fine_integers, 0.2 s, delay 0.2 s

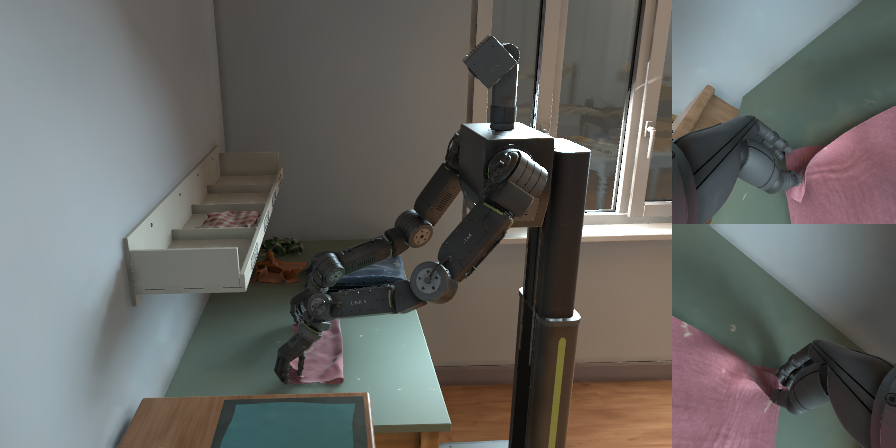R 593 -134 24, -3 1 -100, 94 -33 -3, 9, tips 13 29 104, 18 50 106, 2 50 105, -11 52 103, -25 54 93. L 615 158 24, -4 -1 -100, -96 -29 4, 27, tips 13 -20 106, 18 -60 109, 2 -60 106, -12 -62 104, -26 -63 94. Base. Camera 527 1509 867, -3 -95 -31, -100 3 -2
59332,-13410,2359,-25339,-18072,282,854,1269,2867,10399,1798,4990,10594,244,4973,10527,-1092,5166,10253,-2463,5407,9261,61470,15812,2362,24997,-18566,-389,2708,1278,-2026,10552,1786,-6019,10869,250,-5969,10642,-1218,-6212,10392,-2563,-6316,9405,0,0,0

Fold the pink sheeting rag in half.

59332,-13413,2363,-25340,-18070,282,2458,1269,2068,10399,1798,5790,10494,344,5773,10527,-1021,5784,10287,-2280,5977,9166,61459,15833,2354,24997,-18564,-390,5211,1226,-696,10463,1786,-7219,10569,350,-7169,10542,-1061,-7183,10231,-2382,-7309,9160,24,3,0
